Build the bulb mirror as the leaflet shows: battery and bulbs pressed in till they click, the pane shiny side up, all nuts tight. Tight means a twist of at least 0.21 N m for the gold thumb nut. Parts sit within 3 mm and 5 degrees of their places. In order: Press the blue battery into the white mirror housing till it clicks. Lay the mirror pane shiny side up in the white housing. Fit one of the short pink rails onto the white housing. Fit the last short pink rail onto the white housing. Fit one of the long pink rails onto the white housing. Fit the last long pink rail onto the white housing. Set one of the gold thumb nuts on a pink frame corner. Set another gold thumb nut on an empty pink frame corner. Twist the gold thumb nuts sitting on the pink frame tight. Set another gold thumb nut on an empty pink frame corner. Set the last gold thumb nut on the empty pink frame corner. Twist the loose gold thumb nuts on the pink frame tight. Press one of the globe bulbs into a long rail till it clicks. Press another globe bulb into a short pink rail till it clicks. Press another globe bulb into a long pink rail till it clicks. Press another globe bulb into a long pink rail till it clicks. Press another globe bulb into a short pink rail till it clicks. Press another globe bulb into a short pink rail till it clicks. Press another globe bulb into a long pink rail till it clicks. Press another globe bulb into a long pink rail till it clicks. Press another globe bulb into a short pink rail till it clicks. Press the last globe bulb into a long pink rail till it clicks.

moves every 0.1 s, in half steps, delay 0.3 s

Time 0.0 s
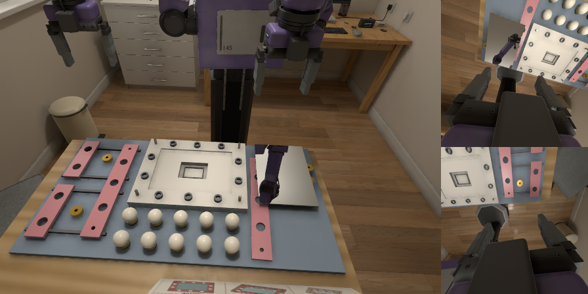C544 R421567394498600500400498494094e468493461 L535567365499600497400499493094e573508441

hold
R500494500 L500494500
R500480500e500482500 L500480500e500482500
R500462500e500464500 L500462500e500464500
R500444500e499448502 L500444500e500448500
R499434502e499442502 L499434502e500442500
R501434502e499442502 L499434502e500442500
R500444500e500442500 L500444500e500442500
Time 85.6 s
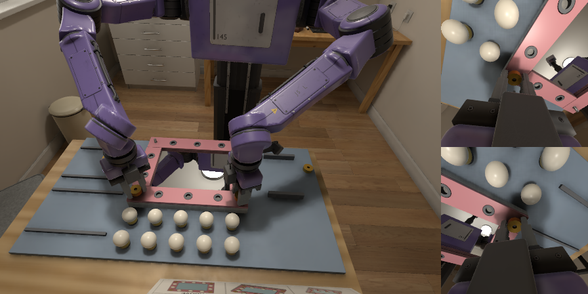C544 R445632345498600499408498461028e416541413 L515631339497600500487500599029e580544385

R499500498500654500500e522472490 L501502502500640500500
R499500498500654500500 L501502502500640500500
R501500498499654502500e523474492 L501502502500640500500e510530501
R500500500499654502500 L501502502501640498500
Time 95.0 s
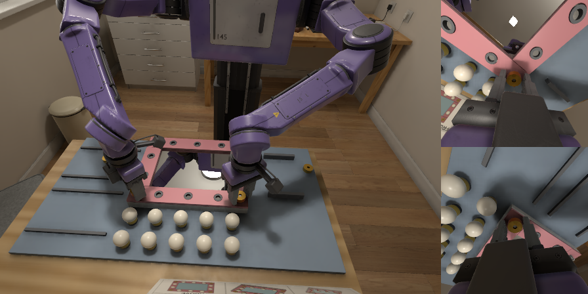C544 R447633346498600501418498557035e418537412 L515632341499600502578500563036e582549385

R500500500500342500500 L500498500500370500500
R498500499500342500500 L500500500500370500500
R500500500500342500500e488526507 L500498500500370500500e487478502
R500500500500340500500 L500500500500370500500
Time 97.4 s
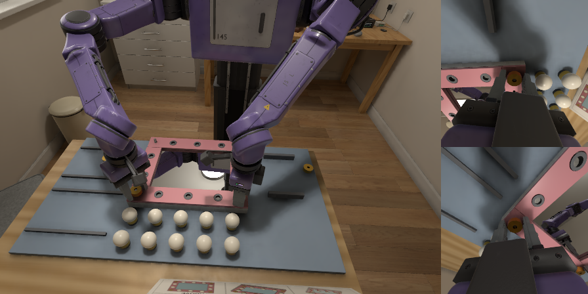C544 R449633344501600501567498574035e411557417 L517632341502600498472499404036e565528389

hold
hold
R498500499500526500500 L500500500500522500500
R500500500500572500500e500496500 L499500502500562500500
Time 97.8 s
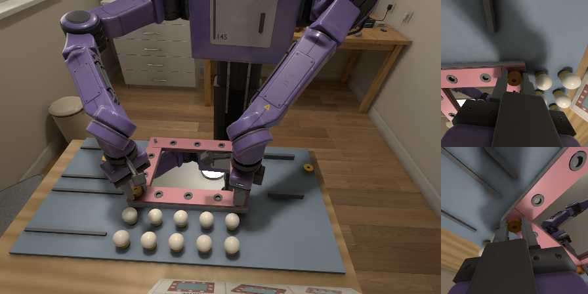C544 R449633344501600501567498574029e411557417 L517631341502600498472499404029e565528389

R500500500500618500500 L499500502500598500500
R500500500500646500500 L499500502500622500500e531524487
R500500500500654500500 L499500502500630500500
R500500500500656500500e504484495 L499500502500632500500
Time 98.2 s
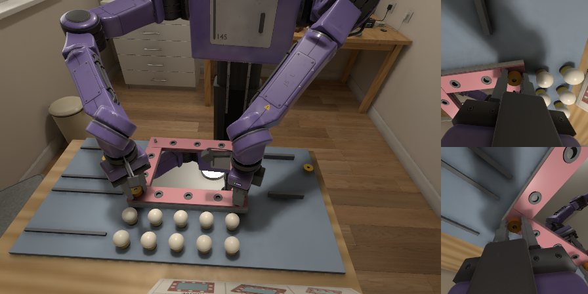C544 R449633343502600501585498552029e411556417 L517632341502600498450499414029e566529388

R500500500500658500500 L499500502500632500500
R500500500500658500500 L499500502500632500500e533532489
R500500500500658500500 L499500502502634499500
R500500500500658500500e506482494 L499500502502634499500
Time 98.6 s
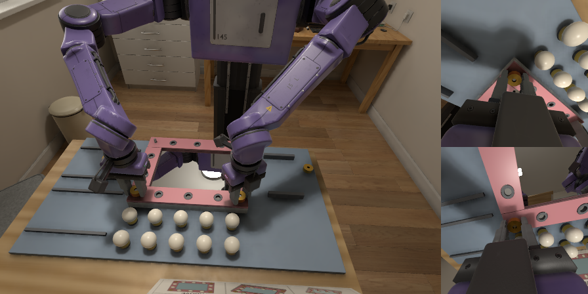C544 R448633342502600499595498469029e412553416 L517632340500600496405499468029e571533387

R500500500500658500500 L501500502502634499500
R500500500500658500500e504480495 L501500502500632500500e523528494
R501500498500656500500 L501500502500632500500
R501500498500656500500e509482492 L502500501500632500500
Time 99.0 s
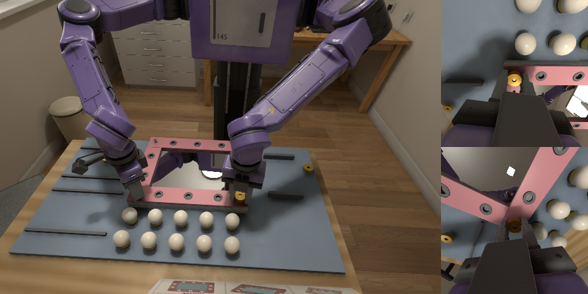C544 R446633342501600498537498407029e413549415 L516632339498600498408499540029e575538385

R501500498500658500500 L502500501500634500500
R500500500500658500500 L502500501501634498500e518532497
R501500498500658500500 L502502501501634498500
R501500498500658500500e513476491 L502500501501632498500
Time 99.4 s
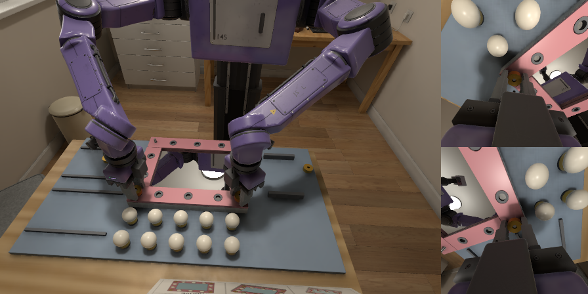C544 R445633343499600498453498412029e414546414 L515632339497600499458500591029e578542385

R501500498500658500500 L502500501500632500500
R501500498500658500500e515476492 L500502500500632500500e512528502
R499500498500656500500 L500502500500632500500
R499500498500656500500e517476491 L500502500500632500500
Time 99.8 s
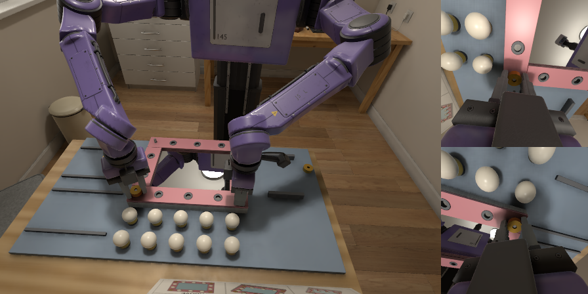C544 R445633345498600500402498479029e416541413 L515632340498600501530499595029e581547385

R499500498500644500500 L500502500500622500500
R499500498500622500500 L500500500500602500500e506522500
R499500498500600500500 L500500500500584500500
R499500498500586500500 L500500500500570500500
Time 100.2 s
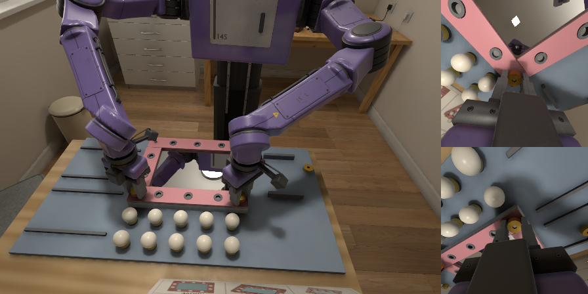C544 R447633346499600501420498560029e419537412 L515632341499600502586499551029e582551385

R499500498500582500500e514484494 L500500500500566500500
R500500500499580502500 L501500498500566500500
R502500501499566502500 L500500500500554500500
R502500501500542500500 L500500500500536500500
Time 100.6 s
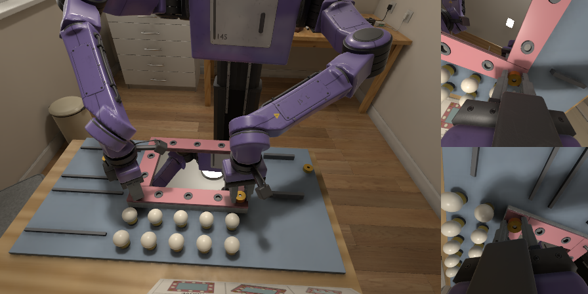C544 R448633345500600502461498592029e421534411 L515632341500600503600499510028e583553385

hold
hold
hold
hold
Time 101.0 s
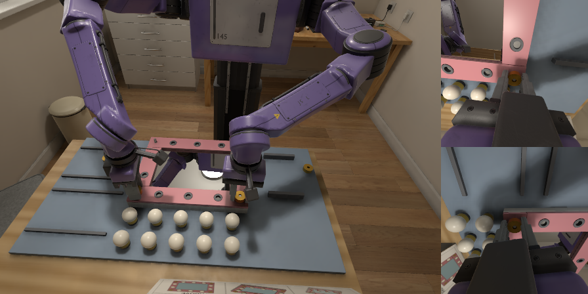C544 R448633345500600502490498599027e423532410 L515632341501600502599499486027e583554385

R501500498500520500500 L500500500500510500500e502510501
R501500498500538500500 L501500498500518500500
R501500498500556500500e509492499 L501500498500526500500
R501500498499560502500 L500500500500528500500
R501500498499546502500 L500500500500522500500
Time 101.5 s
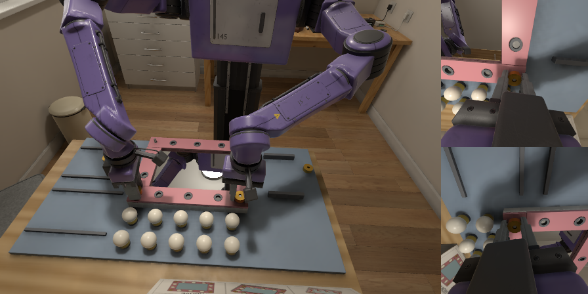C544 R448633345500600502494498600027e423531410 L515632341501600502599499484027e584554385

hold
R501500498498512499490
R501500498
hold
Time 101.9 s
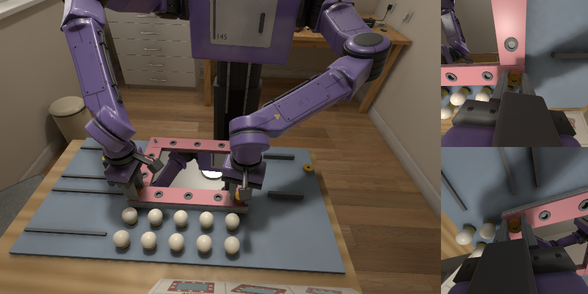C544 R449633345500600502522498598028e425530409 L515632341501600502596499471027e584555385

hold
R501500498500502500500
hold
hold
hold
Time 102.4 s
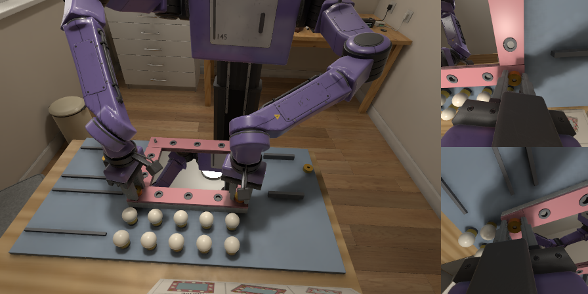C544 R449633345500600502524498597028e425530409 L515632341502600502595499470027e584555385

R500500500500500500500
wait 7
R500500500500500500514 L500500500500500500515
R500500500500500500512 L500500500500500500513
hold
hold
hold
R500488500500502500500 L500486500
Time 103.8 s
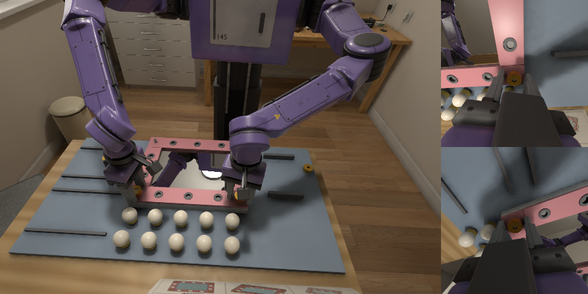C544 R449633345500600502524498597040e425530409 L515632341502600502595499470040e584555385

R499472502500502500504 L501468502500500500504
R496456507500498500500 L514452508500492500500
R488448517500490500500 L533450521500480500500
R471458535500476500500 L564464538500460500500
R452478554500460500500e439482548 L591486553500442500500e604470517
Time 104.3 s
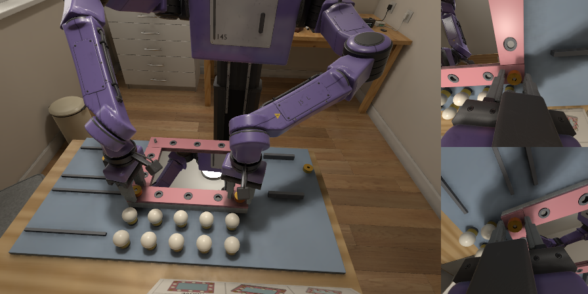C544 R449631345500600502525498597044e425528410 L515629341502600502595499470044e585553385

R435500570500448500500 L612506564502428501500e618478525
R428512578500440500500e443496543 L622514566502422501500e623482535
R425516582500438500500e422508572 L623518569502422501500e620482545
R424518585500438500500e421516580 L625518570502422499500e615484554
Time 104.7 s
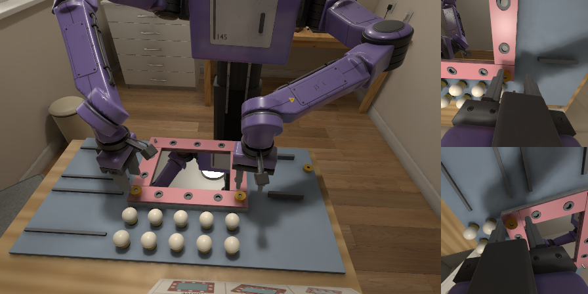C544 R443625350500600502511498599044e416523417 L525624347501600502600499491044e599547387

R424518585500438500500e414528591 L625518570502422499500e613490562
R422518585502438501500e426526590 L623516569502420499500
R425520582502438501500 L623518569502420499500
R430522577502440501500 L621522568502420501500
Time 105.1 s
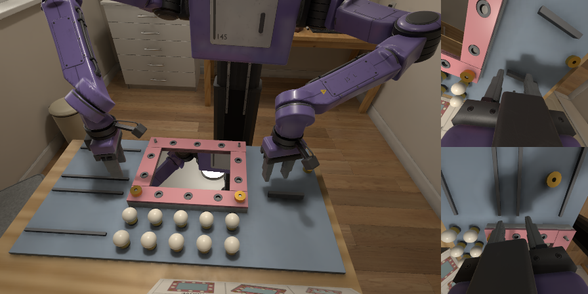C544 R431627364500600501477499597044e404525430 L544626357499600502594500534044e618545395

R443526564502448501500 L603526559502430501500
R459528546500460500500 L575530542501442498500
R475524526500474500500 L545528524501462498500
hold
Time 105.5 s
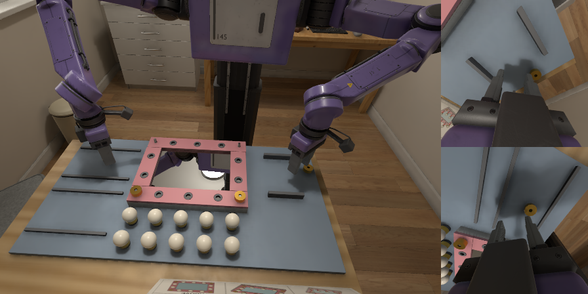C544 R418630377499600501445498584044e394530443 L563629368498600502571500571044e635545409

R495508503
hold
L501500502
hold
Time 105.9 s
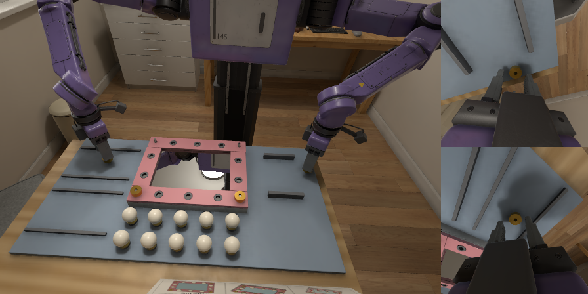C544 R413634381499600501433499575044e392532447 L571633372498600502554500584044e638546413

R500502500 L499502502
R500514500 L500514500
R499526502 L499526502
R499536502 L499536502
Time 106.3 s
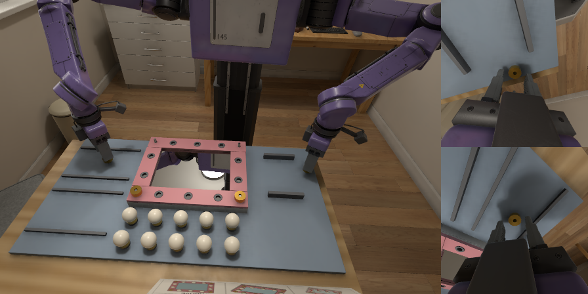C544 R413634382499600501433498575044e392532447 L571633372498600502554500584044e638546413

R499538504e502514486 L499536502
R499528502e501512490
Re499510498 L499512502
L500502500500498500500
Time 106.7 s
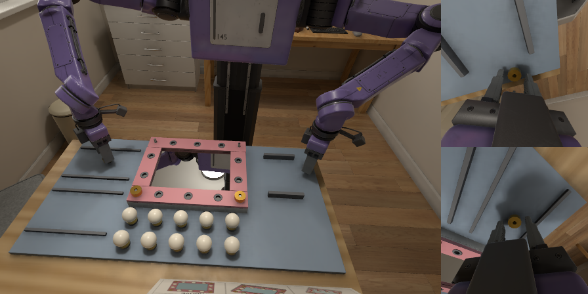C544 R413638382499600501434498575044e393533444 L571637372498600502554499584044e637547411

hold
hold
R502500501500500500476 L500500500500500500476
hold
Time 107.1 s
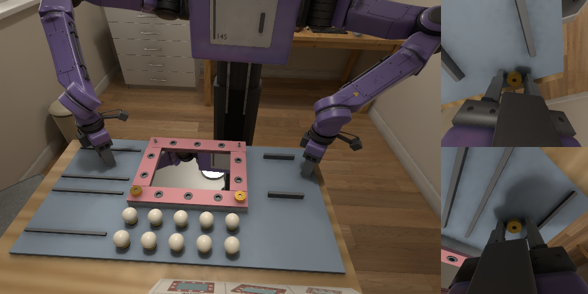C544 R413641382499600501434498575044e392534444 L571640372498600502554499584044e637547411

hold
hold
hold
R500500500500500500492
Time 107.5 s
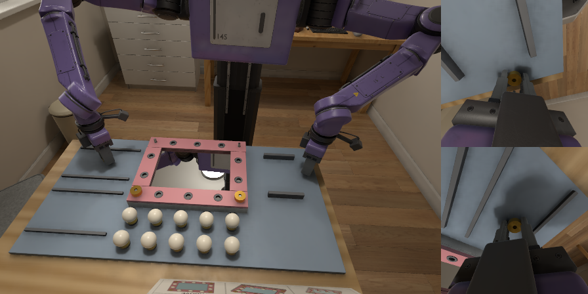C544 R413641382499600501434498575028e392534444 L571640372498600502554499584029e637547411

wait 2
R515490507500490500500 L499478502e506500508
R532480512500478500500 L493458504500494500500
R554468521500464500500 L462448514500474500500
R571460528500454500500 L427454526500450500500
R582456533502448501500 L395466535500430500500
R586454533502446501500e502482507 L380474539500420500500e424476429
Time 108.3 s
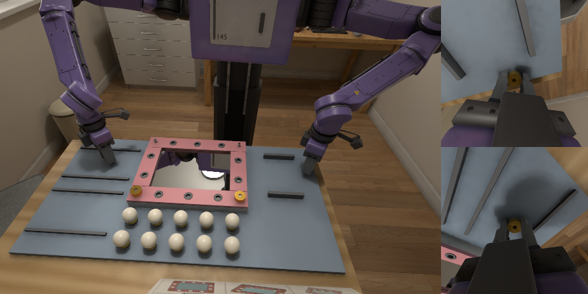C544 R416639383499600501429498570028e392533445 L570636373498600502552499585029e637546412

R586454533502444501500 L373476541500414500500e411474427
R588452533500446500500 L372476543499412502500e404474431
R588450533500446500500 L372476543499412502500e392470436
R586456535500448500500 L371478546501412502500e386470442
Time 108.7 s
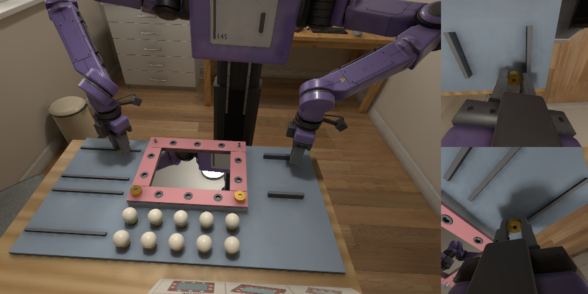C544 R428632388498600501412498548028e392530446 L555630377498600501518500598029e627542401

R573476529501456498500 L371478546501412502500e379470451
R556500521501466498500 L375480546501414502500e374468461
R537520515501478498500 L400494539499428502500e397480473
R522526511501486498500 L431510527500444500500
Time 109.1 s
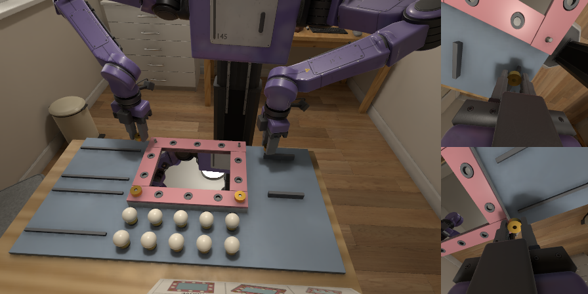C544 R441625393497600500402497520028e394526445 L535627383498600500470500595029e608537391

R512520508 L464514514499466502500
R508510502500496500500
R504504501
hold
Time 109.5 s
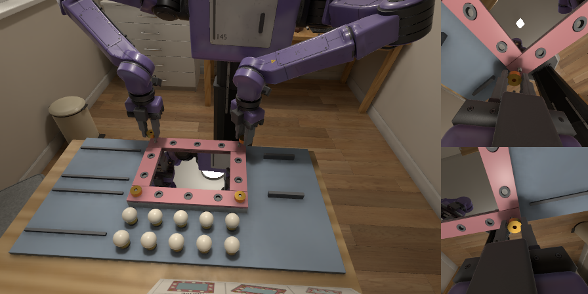C544 R447627396498600500400498507028e395527441 L519626389498600499436500577029e594535387

hold
hold
hold
R501502498 L499500502
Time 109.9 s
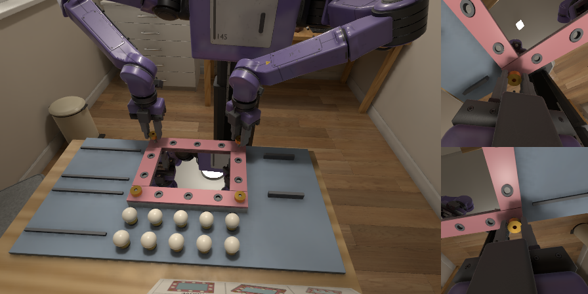C544 R448628396498600500400498505028e396527441 L518627389497600498432499574029e594535387

R502504499 L499504502
R502512499 L499512502
R502518499 L498518501
R500516500 L498516499
